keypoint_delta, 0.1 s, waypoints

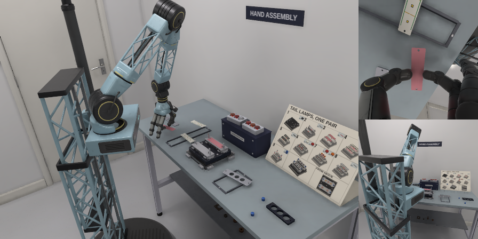R -167 886 1637, 0 100 0, -65 1 -76, 22, tips 0 -25 158, 30 106 171, 0 20 160, -30 104 172. Base. Camera 936, -5 46 89, 99 10 0

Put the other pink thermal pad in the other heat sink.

R529480457492501490511501513t500502499i500506496m500497499r500506496 B500500500
